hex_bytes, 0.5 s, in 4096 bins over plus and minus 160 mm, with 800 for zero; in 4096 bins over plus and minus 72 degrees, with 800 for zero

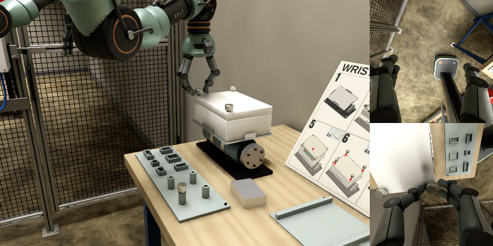R 35 204 836, 0 100 0, -94 0 -33, 25, tips 0 -22 145, 12 20 147, -12 21 146. L -381 142 1145, 0 100 0, 82 0 -57, 126, tips 0 75 145, 12 -74 147, -12 -74 147. Base. Camera 384, 0 34 94, 100 1 0

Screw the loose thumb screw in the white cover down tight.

8047FA7FF80B7FE60BCCF800800800800800800800800800800800800800800800000800800800800800800800800800800800800
